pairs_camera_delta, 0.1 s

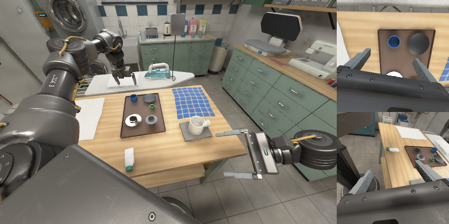R 181 137 370, -88 21 43, -6 -94 33, 110. L -294 -206 797, 1 53 85, 100 3 -3, 110. Base. Camera 622, 0 -69 -72

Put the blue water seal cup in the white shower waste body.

R: position x=+0 y=+0 z=+0 | L: position x=+2 y=+17 z=+27 grip=-40 | base forward=+0 left=+0 turn_left=+0.0
